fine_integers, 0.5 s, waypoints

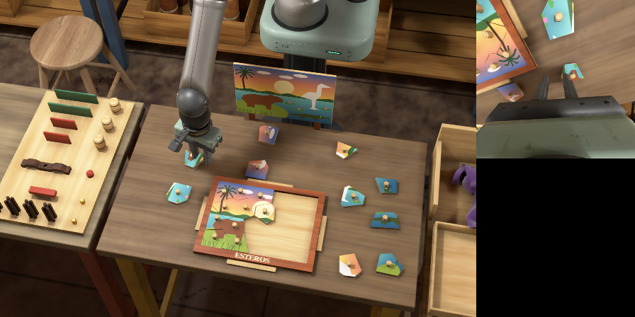R 542 -168 55, 0 0 -100, -27 -96 0, 28. Base. Camera 1502 222 1480, -55 -17 -81, -22 97 -5
54237,-16756,5527,-31096,4309,37,2795,0,0,0

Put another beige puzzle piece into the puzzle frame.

52138,-20279,4027,-30932,5361,-10,2795,0,19,0
